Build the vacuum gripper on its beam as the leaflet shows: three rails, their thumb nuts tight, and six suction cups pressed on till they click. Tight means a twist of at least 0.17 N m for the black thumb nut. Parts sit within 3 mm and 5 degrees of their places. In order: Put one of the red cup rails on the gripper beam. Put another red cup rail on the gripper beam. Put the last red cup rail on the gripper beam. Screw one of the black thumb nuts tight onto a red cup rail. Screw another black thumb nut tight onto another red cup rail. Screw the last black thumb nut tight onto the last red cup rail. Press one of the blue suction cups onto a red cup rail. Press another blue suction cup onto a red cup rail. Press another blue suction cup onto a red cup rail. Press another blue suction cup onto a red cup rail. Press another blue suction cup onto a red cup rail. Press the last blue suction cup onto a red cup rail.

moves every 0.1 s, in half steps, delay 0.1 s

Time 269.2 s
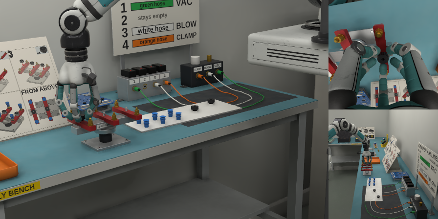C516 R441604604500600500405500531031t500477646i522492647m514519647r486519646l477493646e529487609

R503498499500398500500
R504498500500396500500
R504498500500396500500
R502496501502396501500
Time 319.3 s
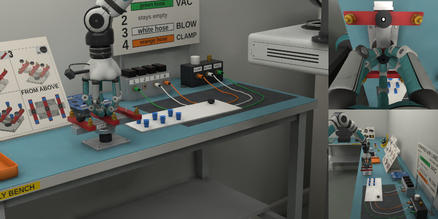C516 R456604616500600500537500593019t500482647i517494647m511514648r490514647l484495646e535476615

R503498499499602502500
R503498499499598502500
R503498499500582500500
R502498501500560500500
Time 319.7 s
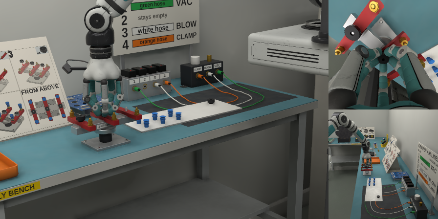C516 R456604615500600500590500543019t500482647i517494647m511514648r490514647l484495646e535476615

R502498501500532500500
hold
Rt500509495i490502494m491491493r507491494l509502495
hold
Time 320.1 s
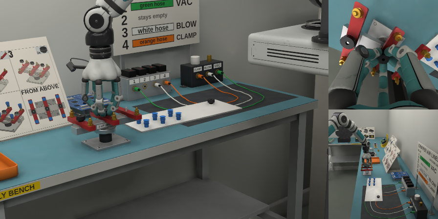C516 R456604615500600500597500523019t500482647i517494647m511514647r490514647l483495646e535476615

Rt500507497i492501497m493493496r506493496l507501497
R503498499499496502500t500502499i497500499m498497499r502497499l503500499
R503498499499492502500t500499500i500500501m501500500r501500500l501500500
R502498501500484500500r500500499l499500500
R502498501500474500500t500499500i500500499m500500499r500501500
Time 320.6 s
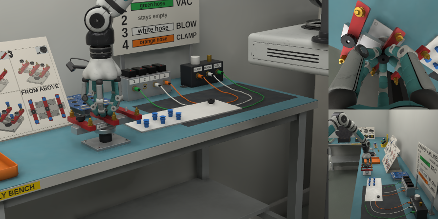C516 R456604615500600500596500528022t500481648i519494648m512515648r489515648l483494647e535476615

R502498501500456500500i501499499m500500499r500501499l499500499
R503498499500438500500t500497500i503498499m502502500r499502499l497499499
R504498500500418500500t500495500i505498500m504505500r497505499l494498500
R504498500500404500500t500497499i503499500m503505499r497504499
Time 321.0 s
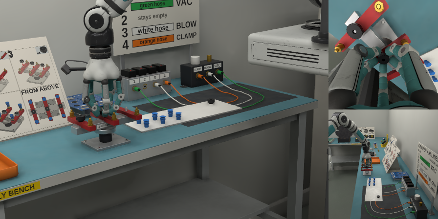C516 R456604615500600500578500563026t500479647i520493647m513517648r488517647l481494646e535476615

R502498501500398500500m501502499r498502500l498499500
R502496501500396500500m499500499
R504496500500396500500i500501500m499499500r500499500
R504498500500396500500
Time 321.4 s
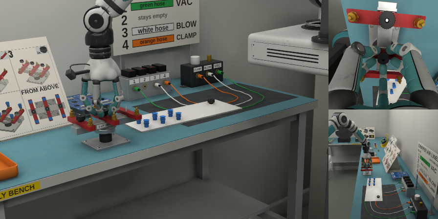C516 R456604616500600500511500599032t500476646i523492647m515520647r486520647l477492646e535476615

R502498501500396500500
R502498501500398500500
R503498499500398500500
R504498500500396500500
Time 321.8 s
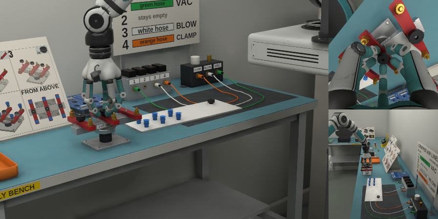C516 R456604616500600500436500577031t500477646i523493647m514519647r486519647l477492646e535476615

R504498500500396500500
R502496501500398500500
R502496501500396500500
R502498501500396500500
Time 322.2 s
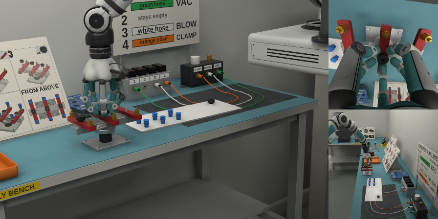C516 R456604615500600500400500508031t500477646i523493647m514519647r486519647l477492646e535476615

R504498500500398500500
R504498500500398500500
R503498499500396500500
R502498501500396500500
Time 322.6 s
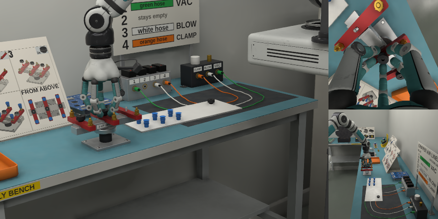C516 R456604615500600500424500435031t500476646i523493647m514519647r486519647l477492646e535476615

R502498501500396500500
R504496500500396500500
R504496500500398500500
R503498499499398502500
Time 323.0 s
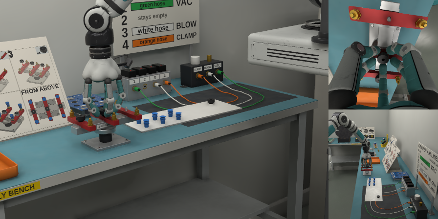C516 R456604615500600500494500400031t500477646i523493647m514519647r486519647l477492646e535476615

R502498501499396502500
R504498501502396501500
R504498500502396501500
R503498499500400500500
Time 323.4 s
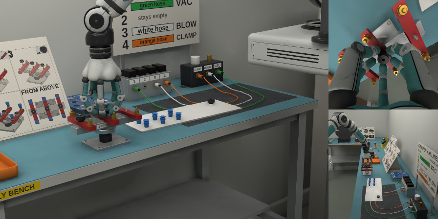C516 R456604616500600500568500426031t500476646i523493647m514519647r486519647l477492646e535476615

R502496501500418500500
R502496501500440500500
R503498499500468500500
R504498500
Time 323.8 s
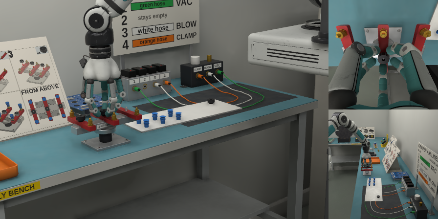C516 R456604616500600500596500473031t500476646i523493647m514519647r486519647l477492646e535476615

hold
hold
R502498501499506502500t500501500i497501500m499498500r501499500l501501500
R503498499499514502500t500505500i494502500m497496500r503496500l504502500
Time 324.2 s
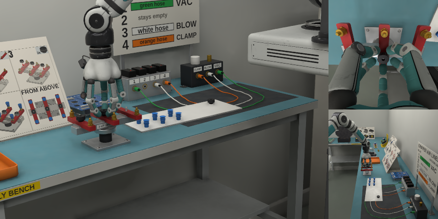C516 R456604616500600500597500474031t500477646i523493647m514519647r486519647l477492646e535476615

R503498499500526500500m497496500r503496500
R503498499500538500500t500505500i494502499m497496500r503496500l504501500
R504498500500552500500t500505500i499500499r504496500l505501500
R504498500500568500500t500499500m499500499r504496500
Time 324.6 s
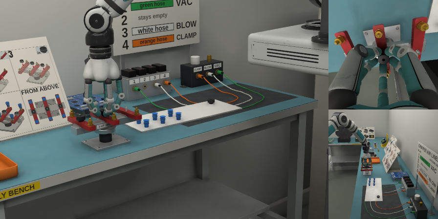C516 R456604616500600500588500452022t500481647i518494648m512516648r489515647l481494646e535476615

R503498499500584500500t500501499i498502499m498498499r501498499l501500500
R504498500500596500500t500506497i491504496m495494496r503494496l505502497
R504498501500600500500t500510495i486506493m493489494r505491493l509503494
R504498501500602500500t500512494i484507491m491487492r508488492l513504492
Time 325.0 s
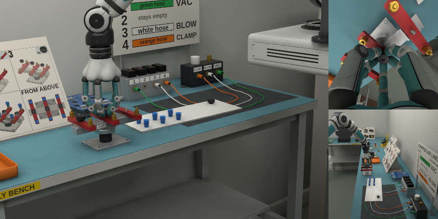C516 R456604615500600500539500408020t500482647i517493647m510515647r490514647l482494647e535476615

R503496499500602500500i485506492m492488493
R503496499500602500500m493488493
R503496499499602502500
R503496499499602502500
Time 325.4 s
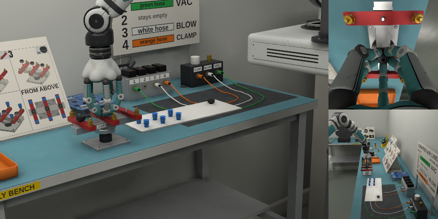C516 R456605616500600500462500407019t500482646i517493647m510514646r490514646l483494646e535476615

R503496499500602500500
R503496499500602500500
R503496499500602500500
R503496499500602500500
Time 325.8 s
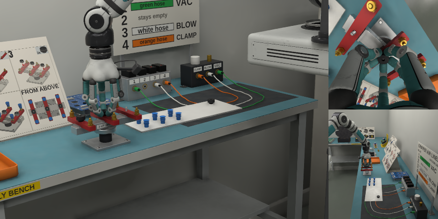C516 R456605616500600500408500461019t500482646i516493647m510514646r490514647l483494646e535476615

R503496499499602502500
R503496499499600502500m494487493r507487492
R503496499500600500500
R503496499500602500500
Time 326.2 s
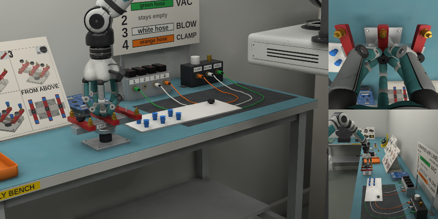C516 R456605616500600500407500537019t500482646i516493647m510514647r490514647l483494646e535476615

R503496499499602502500
R503496499499602502500
R503496499500602500500
R503496499500602500500
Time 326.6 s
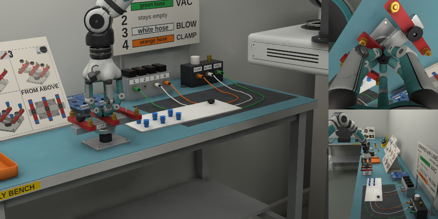C516 R456605616500600500461500592019t500483646i516493647m510514647r490514647l483494646e535476615

R503496499499602502500
R503496499499602502500
R503496499500602500500
R503496499500602500500
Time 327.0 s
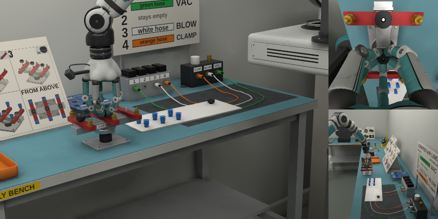C516 R456605616500600500528500596019t500483646i516493647m510514647r490514647l483494646e535476615

R503496499500602500500
R503496499499598502500
R503496499499582502500
R503496499500560500500
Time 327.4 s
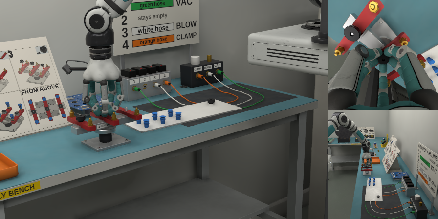C516 R456605616500600500590500543019t500483646i517493647m511514647r490514647l483495646e535476615

R503496499500532500500i486507491m495486493
hold
hold
R502496501500496500500t500508496i489506494m495490494r505490494l509503495
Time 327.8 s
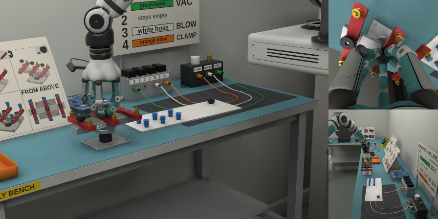C516 R456605615500600500597500523019t500483646i517493647m511514647r490514646l483495646e535476615

R502496501500492500500t500503499i496502499m498496499r502496499l503501499
R503496499500484500500t500499500i500499500m501500500r500501500l499500500
R503498499500472500500i500499500m501500500
R502498501500454500500t500499499i500499499m501500499r500500499
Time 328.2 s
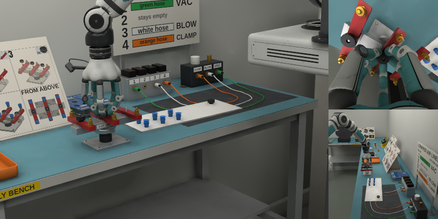C516 R456604615500600500596500529021t500482647i518493648m511515648r489515647l482494646e535476615

R504498501499438502500i501500499m501500499r499500499l499500499
R504498501499418502500t500497500i503499500m502501500r498502500l497499500
R504498500500404500500t500496500i504499500m503503500r498504500l496499500
R503498499500398500500t500497500m502502500l497499500
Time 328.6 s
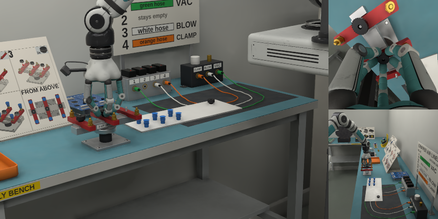C516 R456605616499600500565500576026t500479646i520492647m513517647r488517647l480494646e535476615

R502498501500396500500m501502499
R504496501500396500500i501500500r499500500l499500501
R504496500500396500500i500501500
R503498499500396500500
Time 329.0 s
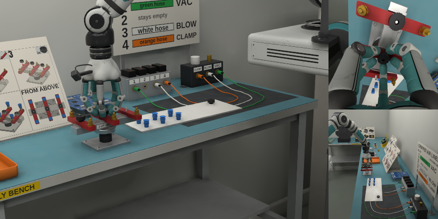C516 R456604615500600500490500600031t500477646i522492647m514519646r486519647l478493646e535476615

R502498501500398500500m499500500
R502498501500398500500
R504498500500396500500
R504498500500396500500
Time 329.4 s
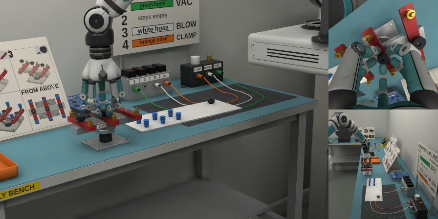C516 R456605615500600500422500563031t500477646i522493647m514519646r486519647l478493647e535476615

R502496501500396500500
R502498501502396501500
R504498500502396501500
R504496500500398500500
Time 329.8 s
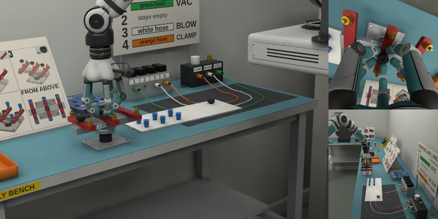C516 R456605616500600500401500488030t500477646i522493647m514519646r486519647l478493647e535476615

R503496499500398500500
R502498501500396500500
R503498499500396500500
R503498499500396500500
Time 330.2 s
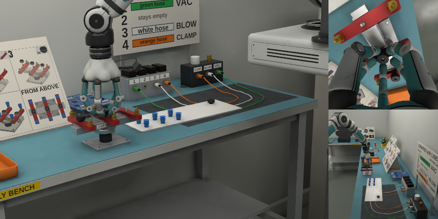C516 R456605616500600500439500420030t500477646i522493647m514519646r486519647l478493647e535476615

R503498499500396500500
R504498501500396500500
R504498501500396500500
R504498501499398502500
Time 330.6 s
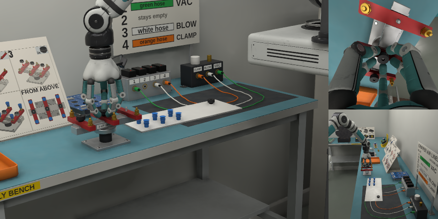C516 R456605616500600500515500401030t500477646i522493647m514519646r486519647l478493647e535477615

R503496499499400502500
R503496499502418501500
R503498499502440501500
R504498500500468500500
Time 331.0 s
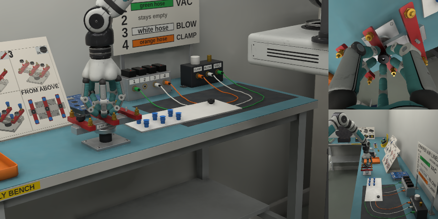C516 R456604615500600500574500433030t500477646i522493647m514519646r486519647l478493647e535476615

R504498501
hold
R502498501500500500500
hold
Rt500501501i498501500m500499501r502498500l502500500
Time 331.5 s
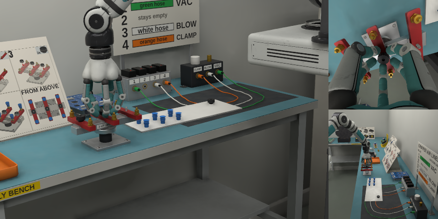C516 R456605616500600500580500440030t500477646i522493647m514519646r486519647l478493647e535476615

R504496500499506502500t500504501i494502500m498496501r504496500l505501500
R504496500499514502500t500505500m497496500
R503498499500526500500t500506500i494502500m496495500r503495500l505502500
R503498499500538500500i499501499m496495499r503495499l505502499
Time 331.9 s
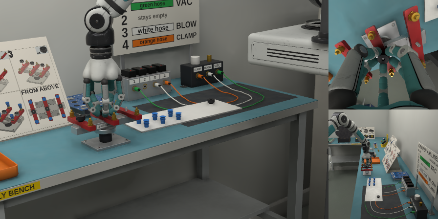C516 R456604616500600500575500434023t500481647i518494648m512516647r489516647l481494647e535476615

R503498499500552500500t500502499i496502498m498498499r501498499l502501499
R503500499500568500500t500505497i490504495m495494496r504494496l507502496
R504498500500584500500t500509495i486505493m493490493r507490493l511503494
R503498499500594500500t500511494i484506491m491488491r508488492l514504492
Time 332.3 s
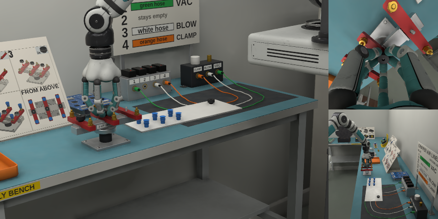C516 R456605616500600500538500407020t500482647i518494647m511515647r490515647l483494647e535476615

R503498499500598500500
R503496499500598500500
R503496499500600500500m492489493
R503496499499600502500
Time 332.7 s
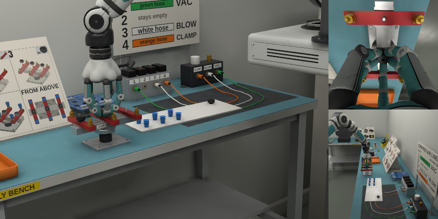C516 R456605616500600500465500406019t500482647i517494647m510514646r490514646l483494646e535476615

R503496499499600502500
R503496499500600500500
R503496499500598500500
R503496499499598502500
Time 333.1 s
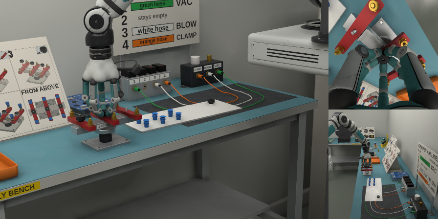C516 R456605616500600500409500458019t500482647i517494647m510514646r490514646l483494646e535476615

R503496499499600502500
R503496499498600499500
R503496499498600499500
R503496499500600500500
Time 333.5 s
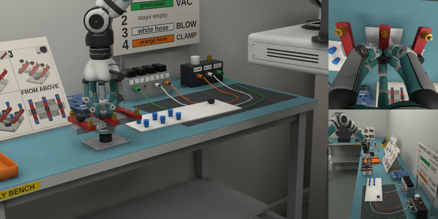C516 R456605616500600500403500523019t500483647i517494647m510514646r490515647l483494646e535477615

R503496499499600502500
R503496499499598502500
R503496499500598500500
R503496499500600500500
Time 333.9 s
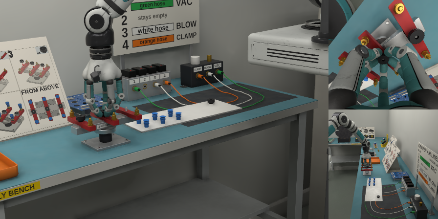C516 R456605616500600500454500589019t500483646i517494647m510514647r490515647l483495646e535476615

R503496499500600500500
R503496499500596500500r506486492
R503496499500582500500
R503496499500560500500i487509492m489491492r504484492l514498493
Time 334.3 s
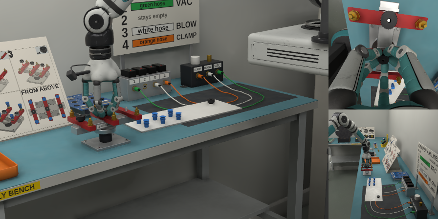C516 R456605615500600500525500597019t500483646i515492647m513512646r492516647l482499646e535477615

R504496500499532502500i489512492m487493492r503484492l515495493
R504496500499512502500m486494492l515493493
Ri490513492m485494493l515493493
hold
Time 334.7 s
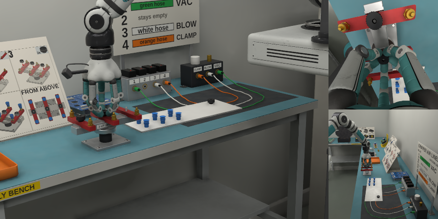C516 R456605615500600500545500589019t500483646i515492647m514512646r491516647l483497646e535476615

Rt500511494i486514490m483492491r505481490l518496491
R503496499500504500500t500517490i478515484m478484484r511475483l526498485
R504496500500512500500t500519488i475515481m477483481r512473480l528499482
R504496500500534500500m477483482r513473480l529499482
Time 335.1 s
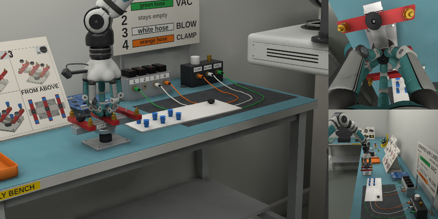C516 R456605615500600500547500588018t500484646i515494646m513512646r490515646l483496646e535476615

R504496500500552500500m476484482l529498482
R504496500500538500500i476515482
Rl529497482
R504496500500504500500
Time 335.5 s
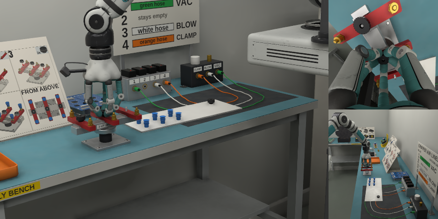C516 R456605616500600500568500573018t500484646i515494646m513512646r491515646l485492646e535476615

Ri477515482m475484481r512473480l523511483
R507496498500504500500i479515483l514518488
R507496498500518500500t501517489i480514484r513471479l514519488
R509496499500532500500t501516490m477483482l514520488
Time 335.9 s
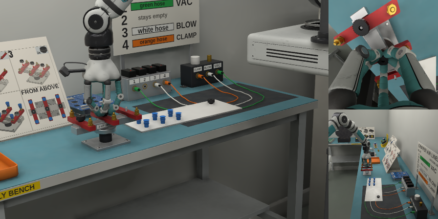C516 R455605616500600500570500571018t500485645i513495646m512512646r490517647l491487643e535477615

R509496499500524500500t501516490l514521487
R509496499500510500500
Rt501515491i481514485m475484481r511468478l516521486
hold
